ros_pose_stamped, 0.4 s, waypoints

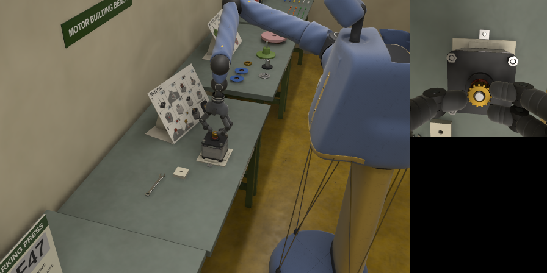R 611 -76 146, 6 1 -100, -98 20 -6, 24, tips 0 -25 159, 15 22 161, -15 22 160. Base. Camera 417 1676 1319, 11 -82 -56, -99 -14 0
pose: {position: {x: 0.6111, y: -0.0760, z: 0.1461}, orientation: {x: -0.632, y: 0.774, z: -0.014, w: 0.027}}
gripper: {position: 0.0241}
thumb: {thumb_x: 0.0000, thumb_y: -0.0248, thumb_z: 0.1594}
index: {index_x: 0.0152, index_y: 0.0219, index_z: 0.1606}
middle: {middle_x: -0.0152, middle_y: 0.0216, middle_z: 0.1601}
base: {forward: 0.0000, left: 0.0000, turn_left: 0.000}

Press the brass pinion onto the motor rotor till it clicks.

pose: {position: {x: 0.6111, y: -0.0761, z: 0.2061}, orientation: {x: -0.632, y: 0.774, z: -0.014, w: 0.027}}
gripper: {position: 0.0461}
thumb: {thumb_x: 0.0000, thumb_y: -0.0354, thumb_z: 0.1604}
index: {index_x: 0.0152, index_y: 0.0332, index_z: 0.1605}
middle: {middle_x: -0.0152, middle_y: 0.0331, middle_z: 0.1601}
base: {forward: -0.0001, left: -0.0002, turn_left: 0.000}
